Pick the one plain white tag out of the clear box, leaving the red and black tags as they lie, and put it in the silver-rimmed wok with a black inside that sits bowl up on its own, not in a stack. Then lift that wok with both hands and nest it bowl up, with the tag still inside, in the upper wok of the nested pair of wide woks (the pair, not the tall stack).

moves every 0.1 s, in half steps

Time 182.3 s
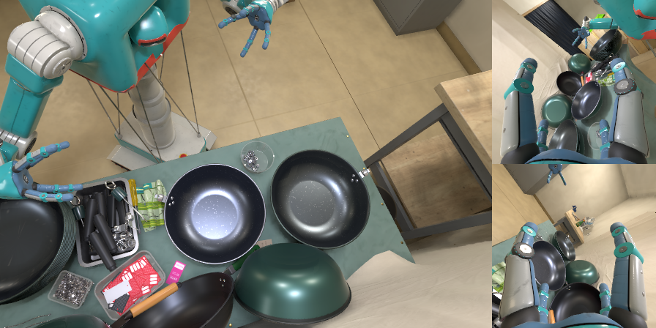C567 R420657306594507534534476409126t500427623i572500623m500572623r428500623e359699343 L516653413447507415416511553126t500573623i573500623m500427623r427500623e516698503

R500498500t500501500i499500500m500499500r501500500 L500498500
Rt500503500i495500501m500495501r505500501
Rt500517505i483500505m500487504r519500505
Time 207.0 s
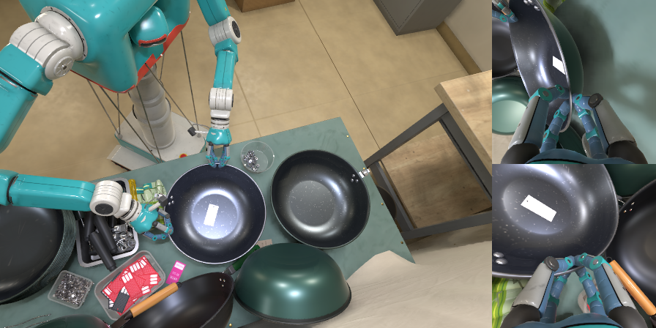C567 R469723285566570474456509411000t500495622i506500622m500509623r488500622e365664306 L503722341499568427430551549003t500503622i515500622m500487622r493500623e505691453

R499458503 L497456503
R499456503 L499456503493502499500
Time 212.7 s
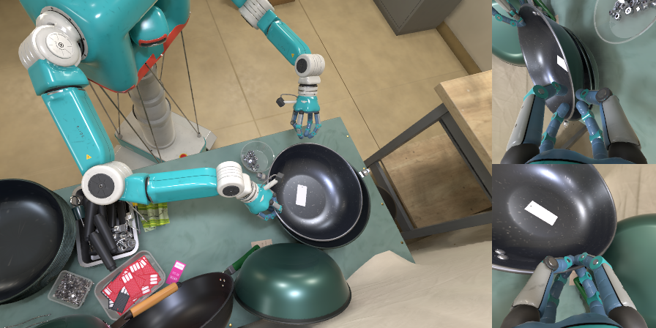C567 R548705299569570482466510407002t500494623i507500622m500509623r488500622e438672306 L572700363508567426424552539026t500517622i524500622m500478622r483500623e530672464

R508506499t498528475i467499469m496463463r538499464 L472460560t500523501i521500501m500479501r477500500
R515514495t498528475i467499469m496463463 L460458568i512500500m500488500
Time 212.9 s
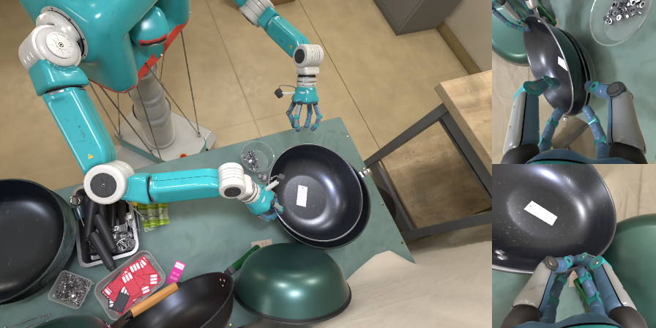C567 R549706299569570482466510407002t500494623i507500622m500509623r488500622e440672306 L570696369508567426424552539057t500533623i539500623m500463623r468500623e531675471

R521522493t498529475i467499469m496463463r538499464 L454462569i503500500m500497500r492500500
R525520491t498529475i467499469m496463464r538499464 L451464568i498500500
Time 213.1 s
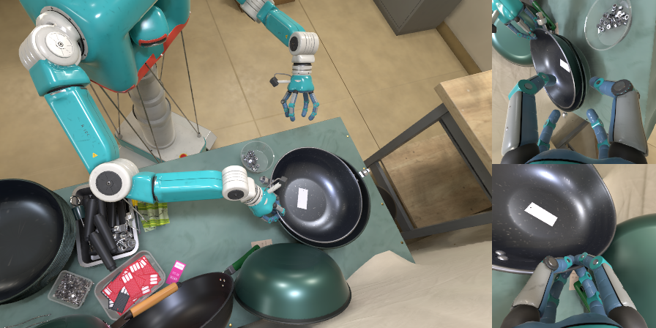C567 R551710298568571482466509406002t500494623i507500622m500508622r488500622e442673308 L565692377508567426424552539067t500539623i543500623m500459623r461500623e532678479

R525512493t498529475i467499468m496463464r538499464 L453466562i497500500e496522556
R525506493i464500463m500463462r538500465 L460470553
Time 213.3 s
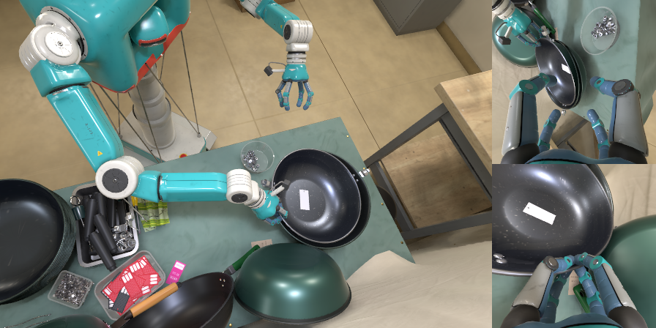C567 R554713297568571482467509406001t500494623i508500623m500508622r487500622e445672310 L560689383508567426424552539066t500540623i541500623m500460623r460500623e531680485

R519504494 L469478540500500500500
R513502494 L477484528
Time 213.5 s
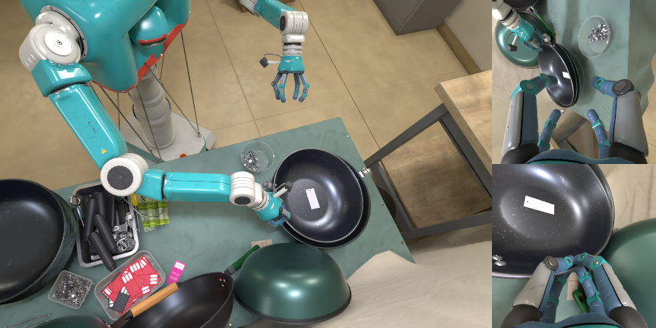C567 R556714297569571483467509406000t500494622i507500622m500508622r487500622e447672312 L557687388508567426424552539066t500540623i540500623m500460623r460500623e531682489

R506496499 L486488517
hold
